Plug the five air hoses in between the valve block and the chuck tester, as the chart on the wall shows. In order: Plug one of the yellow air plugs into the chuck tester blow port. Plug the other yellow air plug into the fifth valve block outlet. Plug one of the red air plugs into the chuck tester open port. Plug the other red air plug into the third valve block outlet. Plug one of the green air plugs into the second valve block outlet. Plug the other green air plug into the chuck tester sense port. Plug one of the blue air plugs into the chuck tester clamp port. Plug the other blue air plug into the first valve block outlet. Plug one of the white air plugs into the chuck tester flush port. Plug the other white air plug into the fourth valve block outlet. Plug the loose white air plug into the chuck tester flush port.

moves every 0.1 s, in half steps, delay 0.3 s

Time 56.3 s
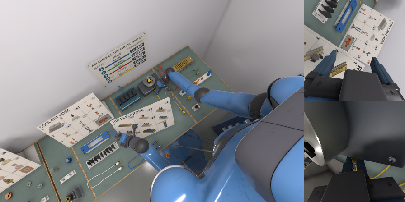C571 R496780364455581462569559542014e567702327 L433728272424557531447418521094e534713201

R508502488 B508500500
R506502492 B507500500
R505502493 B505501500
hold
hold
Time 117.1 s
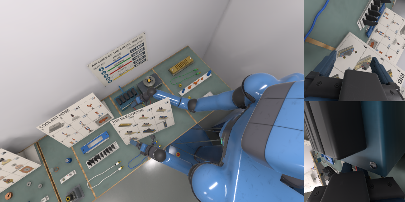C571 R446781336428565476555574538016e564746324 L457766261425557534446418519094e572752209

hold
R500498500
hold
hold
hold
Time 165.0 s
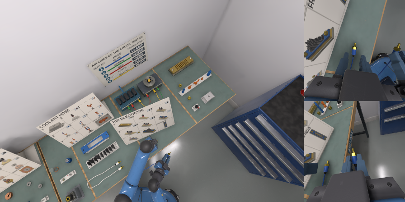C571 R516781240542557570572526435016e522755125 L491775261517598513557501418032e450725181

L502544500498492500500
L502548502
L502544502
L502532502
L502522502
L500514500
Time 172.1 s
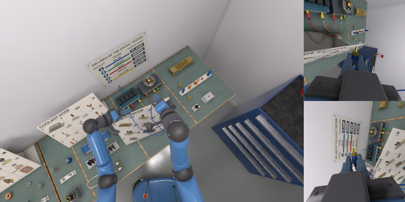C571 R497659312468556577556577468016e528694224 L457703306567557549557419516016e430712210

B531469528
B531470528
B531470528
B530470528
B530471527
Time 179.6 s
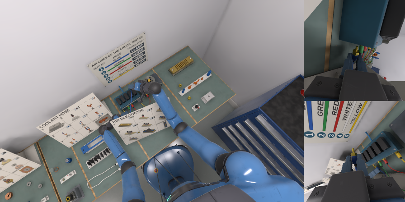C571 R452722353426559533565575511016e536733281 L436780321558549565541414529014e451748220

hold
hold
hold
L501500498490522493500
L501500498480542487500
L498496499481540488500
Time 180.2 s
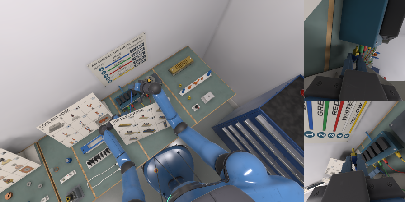C571 R452722352426559533565575511016e536733281 L436780321558549565541414529014e451748220

L498498499487530490500
L501498498488524493500
L501496498488522493500
L497496501493516497500
L496498505
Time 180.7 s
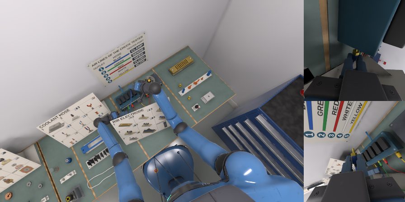C571 R452722353426559533565575511016e536733281 L436781321577549540541413528014e438735235

L494502508
L494500508
L495498507500498500500
hold
hold
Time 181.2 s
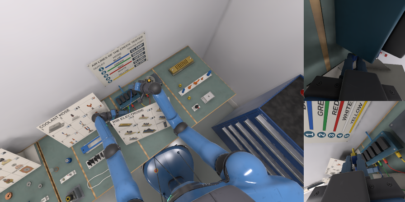C571 R452722352426559533565575511016e536733281 L435780322583548528541413528014e430719247

hold
L498498504e493476512
Le488464519
hold
hold
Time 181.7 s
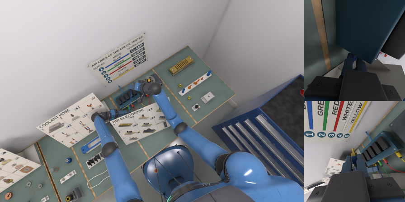C571 R452722352426559533565575511016e536733281 L434780322583548528541413528014e429716249

L500498504
hold
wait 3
L498498506e496488505
L498496506e494480508
Le498486506
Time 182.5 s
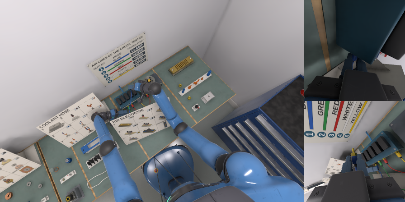C571 R452722352426559533565575511016e536733281 L434780322583549528541413529014e427711251

Le500494500
Le501498498
Le503500499
Le501500498
Le501500498
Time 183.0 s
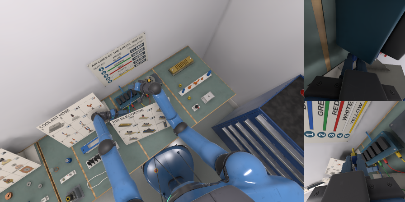C571 R452722352426559533565575511016e536733281 L434780322583549528541414529014e426708252

Le504508495
L500500504e517544477
L505500498e533584453
L513498486e537590449
L518496479500500500500e531564459
L517498481e522542470
L514500482
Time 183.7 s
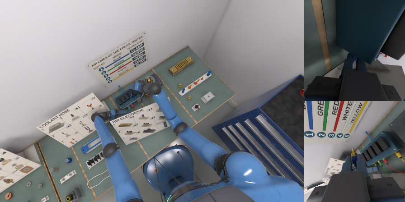C571 R452722352426559532565575511016e536733281 L435780322582549529541414529014e430718248

L512500481
L512498483
L511498485
L507500488
hold
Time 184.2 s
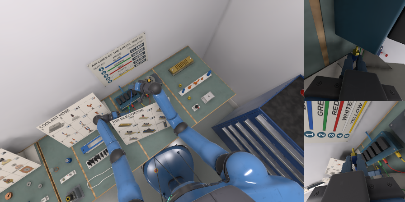C571 R452722352426559533565575511016e536733281 L439780317582549529542414529014e437731239

hold
hold
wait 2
L500500500
L499500502
hold
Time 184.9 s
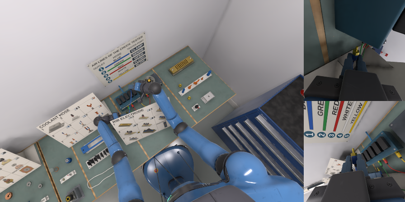C571 R452722352426559533565575511016e536733281 L440780315582549529541414529014e439734236

hold
hold
L502500494 B501500500
L507500490 B504501500
L510500487 B508502500
L510498487 B510503500
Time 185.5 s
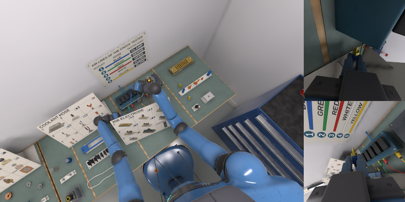C571 R452722352426559533565575511016e536733281 L440780316582549529541414529014e438734237

L511500485 B511502500
L511500485 B510502500
L509500489 B507502500
L505498493
hold
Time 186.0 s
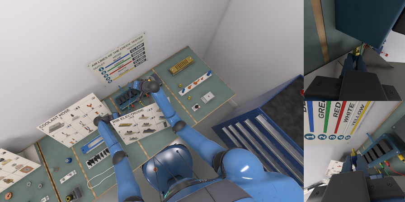C571 R449722356426559533565575511016e533733284 L439780316582549529542414529014e439738236

L502496496
hold
hold
hold
hold
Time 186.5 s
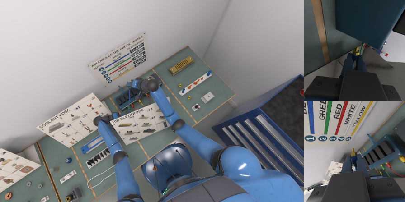C571 R448722357426559533565575511016e532733286 L440780315582549529541414529014e439739236

hold
hold
L494498508
L487500520
L482500527
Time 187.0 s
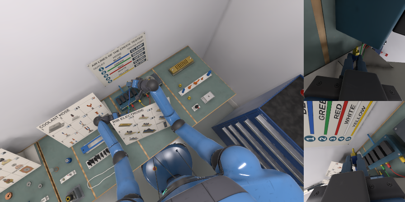C571 R448722357426559533565575511016e532733286 L439780315582549529541414529014e439740235

L481500529
L484500522
L490498513
L495498507
L498498506502498501500
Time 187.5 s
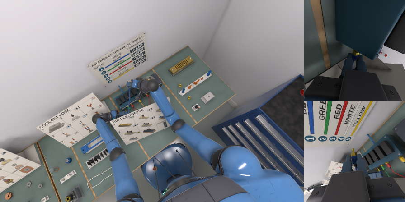C571 R448722357426559533565575511016e532733286 L436780321583549529541413529014e434733242

hold
hold
L494498508
L491498516
L487498520
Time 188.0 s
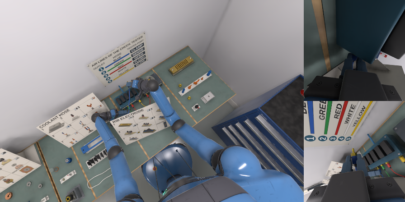C571 R448722357426559533565575511016e532733286 L435780322582549529541414529014e433731244

L487498520
L486498522
L489498519
hold
hold
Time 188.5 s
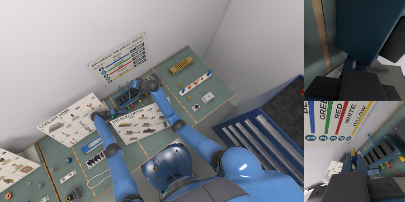C571 R449721356426559533565575511016e532733286 L433780324583549528541414529014e430725248

hold
L494498508
L500498500
L503498497
L504498495
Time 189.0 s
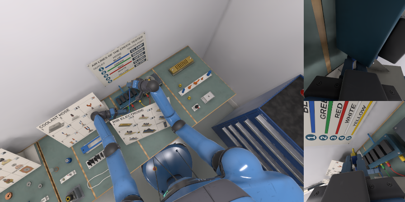C571 R449721356426559533565575511016e532733286 L433780324583549528542414529014e429724249

L504498495
hold
hold
L503498497
L501498498500502500513
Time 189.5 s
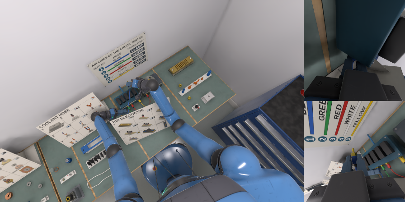C571 R448722358426559533565575510016e532733286 L433780324582549530541414529014e431729246

L501498498
hold
hold
hold
hold
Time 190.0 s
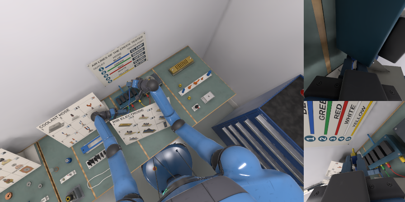C571 R448722357426559533565575511016e532733286 L433780324582549529542414528024e431728246

R505498498502496496500 L478482486500498500500
R514496497504488495500 L456466470500496500500
R535492493507480494500 L457458458497492501500
R560488491508476497500 L471458451497486503500
R583486494507470499500 L480456441498478504500
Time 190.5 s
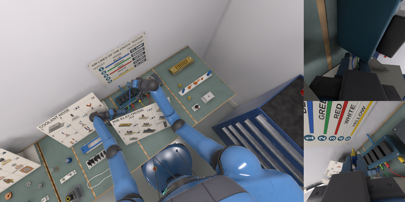C571 R449722357426560531566574513016e532732286 L430777322582549530541414529027e431729245

R597486498509464499500 L482452436498474506500
R603498509511462500500 L477452436496466505500
R601514524511462500500 L469458441498458506500
R581540539509468499500 L456468455499452508500
R558566553510476498500 L447476471499450508500
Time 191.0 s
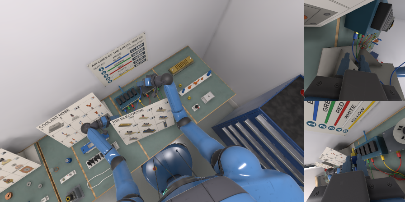C571 R469719356421559515560571537016e542734290 L422765307572554544539416539027e436742228

R538588544509488495500 L451480483500450504500
R525602528507500494500 L460478492501454503500
R522610505505510493500 L473474491501460503500
R522608483503514493500 L485468489501464503500
R520606467503516493500 L492462488504466502500
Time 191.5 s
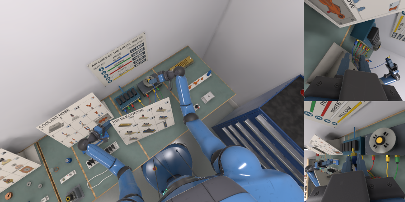C571 R487736367420560502551566555016e553733296 L410757297542558570522419554027e445751212

R518602462503516493500 L497462488504466502500
R511596463501516492500 L499466487501466503500
R502588470501514494500 L498470488501466503500
R485570485500508496500 L498482495501470503500
R474548500 L496492498501476503500
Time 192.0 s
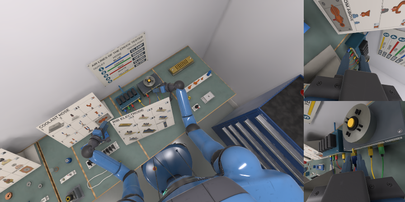C571 R492766361425565515562560550016e557745280 L406748294514558581504418558027e453754206

R481522505 L496498500500486500500
R493506501
L500500500
hold
hold
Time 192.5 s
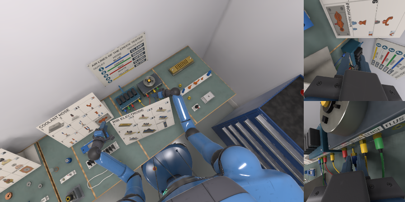C571 R488780359428567518566559546016e557748273 L406744293495557582492418557027e459756203

hold
R499500502
hold
hold
hold
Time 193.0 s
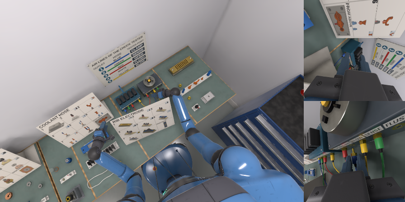C571 R488780359428567518566559546016e557748273 L406744293495557582492418557027e459756203

R497498501
R496498505502502501500
R495498507
R494500508
R493498510
R494498508
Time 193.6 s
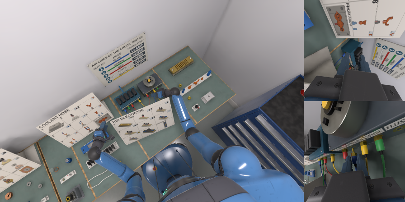C571 R488779360428567519566559546016e557748274 L406744293495557582492418557027e459756203

R496498505
hold
hold
R494498508
R490498513
R488498517
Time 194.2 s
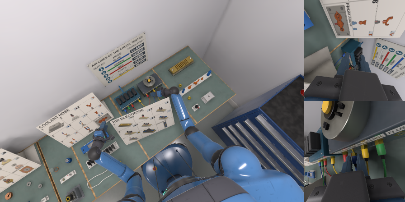C571 R486779362428567519567559546016e556747275 L406744293495557582493418557027e459756203

R488498517
R488500519
R488500519
hold
hold
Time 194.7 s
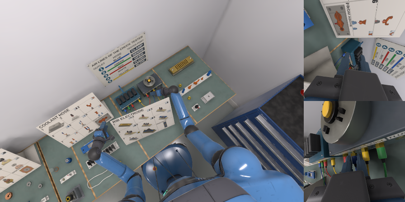C571 R485779363428567518566559546016e555746278 L406744292495557582493418557027e459756203

R495498507
R500498500
R502498496
R502498494
hold
hold
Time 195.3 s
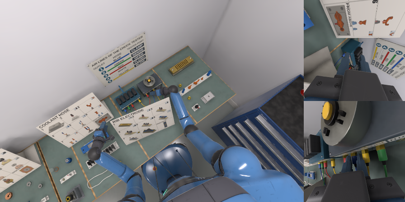C571 R485779364428567518567559546016e555746278 L406744293495557582492418557027e459756203

R501498498
R500498500498500499510
R500498500498500499506
hold
hold
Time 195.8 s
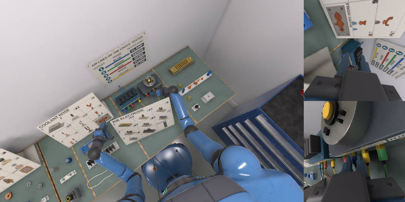C571 R485780364428567519567559546016e555746277 L406744293495557582492418557027e459756203

hold
hold
hold
hold
hold
hold
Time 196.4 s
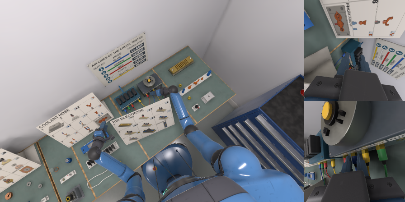C571 R485779364428567519567559546022e555746278 L406744293495557582492418557027e459756203

R518474503 L500500500500502504505
R534446506501498503500 L500500500499504506500
R533420514499496508500 L502498501499506506500
R525404522495494511500 L500498500501508507500
R517392527496494514500 L498500499501510509500
R511390526496494515510 L496500500501510509500
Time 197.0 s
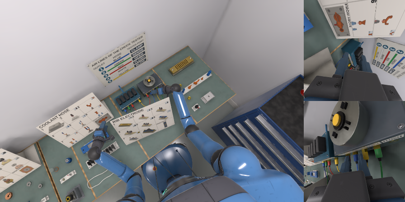C571 R490771365427566518565560547022e556746278 L406744293495557582496418557032e459756203

R504388526496496515500 L493498501500512511500
R503388523498500514500 L488498502500516515500
R496390509505508509500 L483498499499526523500
R489394495510516502500 L480498496497536532500
R483400480513520495500 L485498489500540535500
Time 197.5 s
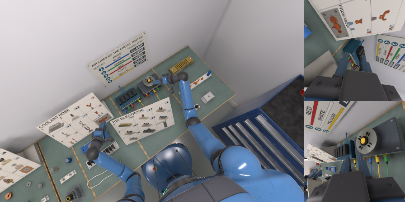C571 R493741372418556513555570547026e558738290 L404744293499557582510418557032e458755203

R481408468516522487500 L494498484502538536500
R484420467519522486500 L502498486502532531500
R488434473516518487500 L507496490503528529500
R494456482513516490500 L504496502506528533500
R497472492511514496500 L501498513507528534500
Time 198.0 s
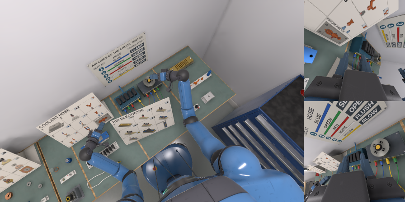C571 R490713368424556533565562545032e553735293 L401744291508558581552428546032e452754206

R497488497 L501500513504518521500
R498496499502502501500 L500500504
hold
hold
hold
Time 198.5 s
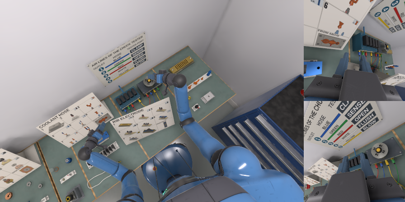C571 R488705364432556547573554542032e547735292 L402744292512558581577443530032e450753207

hold
B499501500
B496504500
B491508500
B486512500
